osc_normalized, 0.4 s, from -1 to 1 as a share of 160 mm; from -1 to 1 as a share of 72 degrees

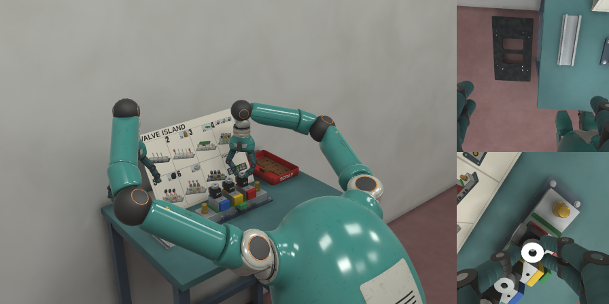R 530 -99 130, 0 1 -100, -77 -64 0, 20, tips 0 -21 146, 12 16 147, -12 16 147. L 470 346 261, 0 0 -100, 0 -100 0, 126, tips 0 75 145, 12 -74 147, -12 -74 147. Base. Camera -750 920 1007, 72 -54 -44, -61 -79 -3

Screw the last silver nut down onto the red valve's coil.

[-0.005, 0.004, -0.004, 0.000, 0.000, -0.155, 0.97, 0.000, 0.104, -0.037, 0.000, -0.039, -0.023, 0.000, -0.043, -0.027, 0.000, 0.000, 0.000, 0.000, 0.000, 0.000, -1.00, 0.000, 0.000, 0.000, 0.000, 0.000, 0.000, 0.000, 0.000, 0.000, 0.000, 0.000, 0.000]
